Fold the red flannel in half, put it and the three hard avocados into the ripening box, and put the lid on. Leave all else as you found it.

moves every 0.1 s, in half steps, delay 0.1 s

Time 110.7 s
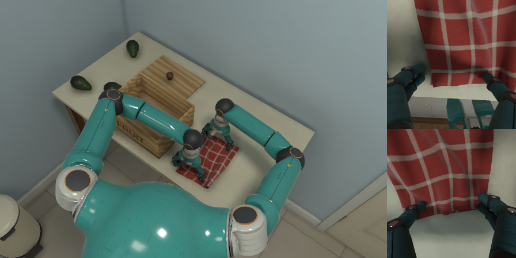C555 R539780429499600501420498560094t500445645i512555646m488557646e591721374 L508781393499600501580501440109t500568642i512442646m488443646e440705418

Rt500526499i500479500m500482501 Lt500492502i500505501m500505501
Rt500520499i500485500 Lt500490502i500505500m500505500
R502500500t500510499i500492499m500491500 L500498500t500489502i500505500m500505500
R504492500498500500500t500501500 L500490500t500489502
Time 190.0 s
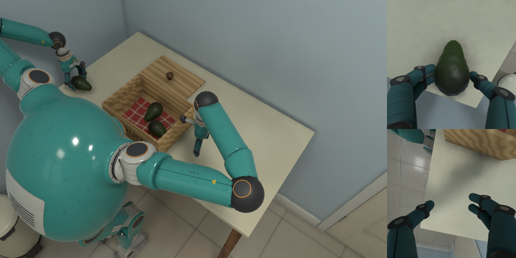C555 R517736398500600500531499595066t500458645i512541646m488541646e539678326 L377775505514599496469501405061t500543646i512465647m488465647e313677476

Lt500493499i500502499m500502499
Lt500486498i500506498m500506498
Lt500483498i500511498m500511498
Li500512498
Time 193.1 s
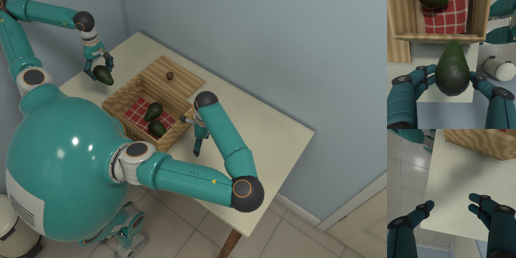C555 R517736398500600500531499595066t500458645i512541646m488541646e539678326 L419734480509599493435500424058t500540645i512465647m488465646e343677500

L565500459500514500500
L565504459502514500500e592498525
L565516457502512500500
L563526457500510500500
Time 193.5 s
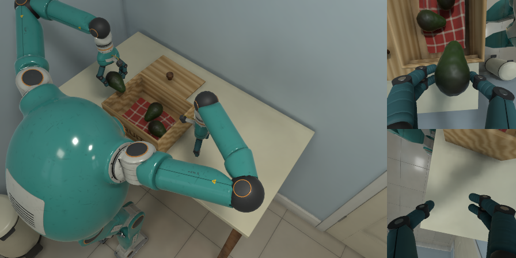C555 R517736398500600500531500595066t500458645i512541646m488541646e539678326 L435736470507600493426500432058t500540645i512465647m488465646e364678507

L551532466500510500500
L534538475500508500500
L519546483500506500500e534518505
L509552491
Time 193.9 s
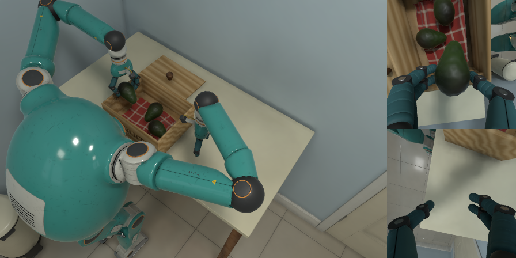C555 R517736398500600500531499595066t500458645i512541646m488541646e539678326 L443743464506600493423500437058t500540645i512465647m488465646e378682509

L502556496500502500500
L502560498
L502556500500502498500
L500550500
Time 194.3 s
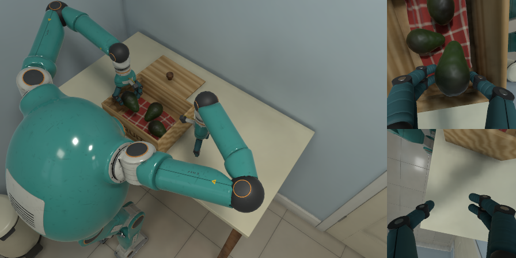C555 R517736398500600500531500595066t500458645i512541646m488541646e539678326 L444756463505600493422500438058t500540645i512466647m488465646e381690510

L498544500
L498542500e504518502
L498538502
L498532504
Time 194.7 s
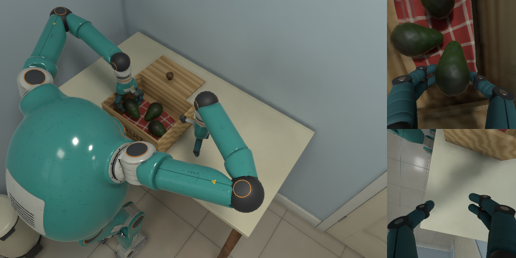C555 R517736398500600500531499595066t500458645i512541646m488541646e539678326 L444766463506600493421500438058t500540645i512466647m488465646e381695510

L498526504
L498522502
hold
L500502500
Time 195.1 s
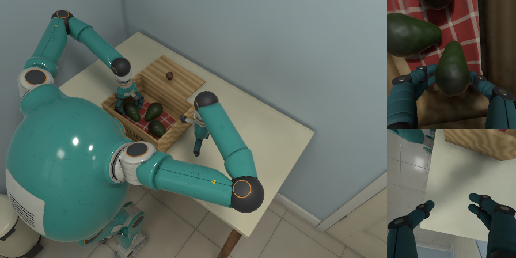C555 R517736398500600501531499595066t500458645i512541646m488541646e539678326 L444772464506600493421500438058t500540645i512466647m488465646e381698511

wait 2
Lt500492499i500506499m500506499
Lt500501500i500501500m500501500
Lt500502500i500498500m500498500
Lt500502500i500497500m500497500
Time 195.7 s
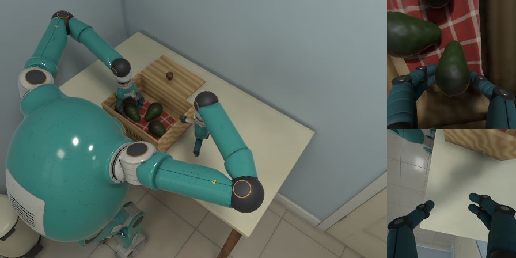C555 R517736398500600500531499595066t500458645i512541646m488541646e539678326 L444772464506600493421500438061t500542646i512465647m488465647e381698511

Lt500503500i500496500m500496500
Lt500507500i500490500m500490500
hold
Lt500502500
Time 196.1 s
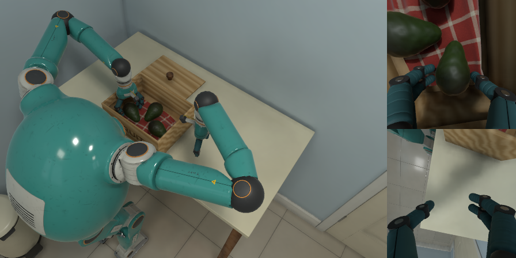C555 R517736398500600500531499595066t500458645i512541646m488541646e539678326 L444772464506600493421500438074t500548646i512457647m488457647e381698511

hold
hold
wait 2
L500486500
L500472498
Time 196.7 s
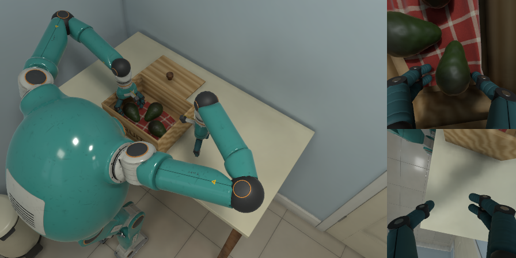C555 R517736398500600500531499595066t500458645i512541646m488541646e539678326 L444771464506600493421500438076t500547646i512454647m488454647e381697511

L502464498502498502500
L502462498
L502456498
L502452500502498502500
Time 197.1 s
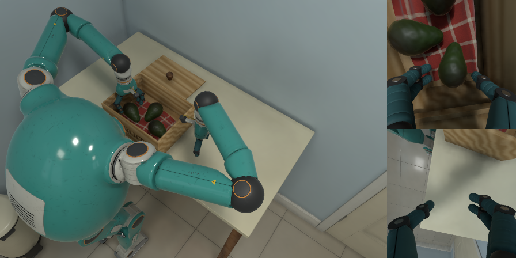C555 R517736398500600500531499595066t500458645i512541646m488541646e539678326 L444763463505600494422500437076t500547646i512454647m488454647e381692510

L504444502502496502500e500462494
L506440504
L509438511500496500500
L511438517502494502500
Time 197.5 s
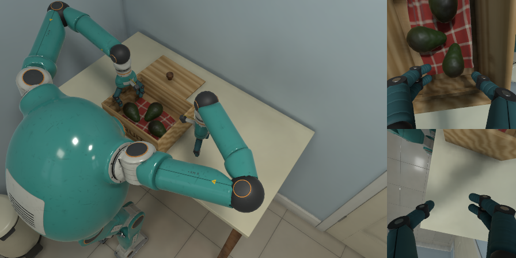C555 R517736398500600500531500595066t500458645i512541646m488541646e539678326 L445749465505600495424500435076t500547646i512454647m488454647e381684509

L516444521502494502500
L522456526502494502500
L527468534502494502500
L535474545502494502500e514486495
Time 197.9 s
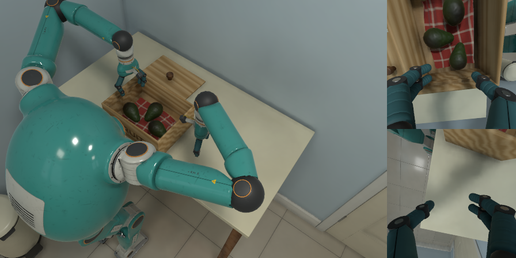C555 R517736398500600500531499595066t500458645i512541646m488541646e539678326 L449739470504600496426500432076t500547646i512454647m488454647e382680508

L540480555502494502500
L543484563502492502500
L545490568504492500500
L545494566504494500500
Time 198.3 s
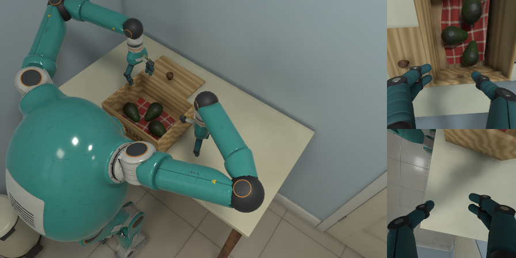C555 R517736398500600500531499595066t500458645i512541646m488541646e539678326 L459735484502600498431500428076t500547646i512454647m488454647e386679507

L543498561502494500500
L540502559502494500500
L540504559502496500500e533502494
L542506557502496500500
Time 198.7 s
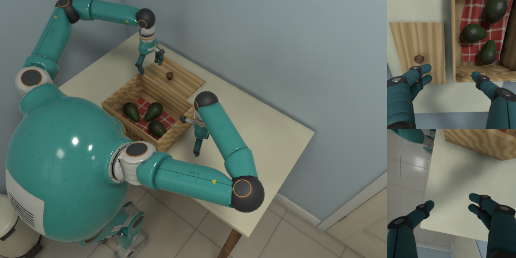C555 R517736398500600500531499595066t500458645i512541646m488541646e539678326 L468735498501600499434500425076t500547646i512454647m488454647e393681506

L542506553502496500500
L538506551502496500500
L534514549502496500500
L531516544502496500500
